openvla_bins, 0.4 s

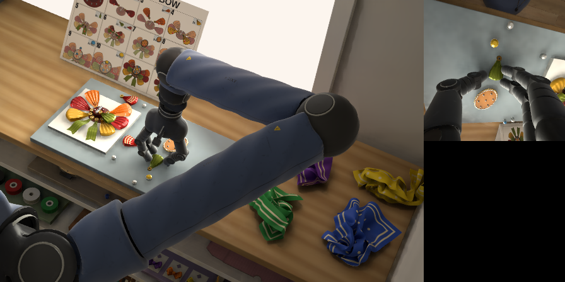R -140 39 1828, -20 62 76, -90 -42 10, 26, tips 0 -25 177, 15 24 178, -15 23 179. Camera 1416, 8 -68 -73

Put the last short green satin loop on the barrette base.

128 128 128 128 128 128 23 128 128 128 128 124 128 128 123 127
